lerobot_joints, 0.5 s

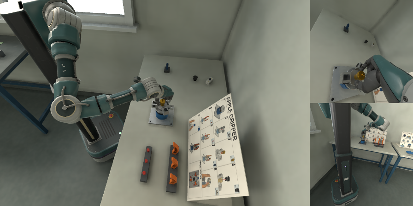R joints -41 52 36 108 77 -56 -30, 348 -446 936, -1 -1 -100, 95 33 -2, 20, tips 16 22 124, 16 69 126, 7 45 62, -10 43 56, -22 42 51. Torso joints 815. Base. Camera 26 -913 1653, 31 52 -79, 86 -52 -1
{"j1.pos": -41.0, "j2.pos": 51.9, "j3.pos": 35.9, "j4.pos": 108.4, "j5.pos": 76.6, "j6.pos": -56.1, "j7.pos": -30.0, "grip.pos": 20, "thumb_x.pos": 16.3, "thumb_y.pos": 22.4, "thumb_z.pos": 124.0, "index_x.pos": 15.9, "index_y.pos": 69.3, "index_z.pos": 125.7, "middle_x.pos": 6.7, "middle_y.pos": 44.7, "middle_z.pos": 62.4, "ring_x.pos": -10.2, "ring_y.pos": 42.8, "ring_z.pos": 56.1, "little_x.pos": -22.1, "little_y.pos": 41.7, "little_z.pos": 50.7, "t1.pos": 814.7, "forward.pos": 0.0, "left.pos": 0.0, "turn_left.pos": 0.0}

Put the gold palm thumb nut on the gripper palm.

{"j1.pos": -18.6, "j2.pos": 67.9, "j3.pos": 11.8, "j4.pos": 86.1, "j5.pos": 106.2, "j6.pos": -82.4, "j7.pos": -95.1, "grip.pos": 20, "thumb_x.pos": 15.3, "thumb_y.pos": 22.4, "thumb_z.pos": 124.0, "index_x.pos": 15.1, "index_y.pos": 71.6, "index_z.pos": 125.6, "middle_x.pos": 6.7, "middle_y.pos": 44.3, "middle_z.pos": 70.3, "ring_x.pos": -10.1, "ring_y.pos": 41.5, "ring_z.pos": 61.1, "little_x.pos": -21.3, "little_y.pos": 39.3, "little_z.pos": 57.0, "t1.pos": 815.3, "forward.pos": 0.0, "left.pos": 0.0, "turn_left.pos": 0.0}
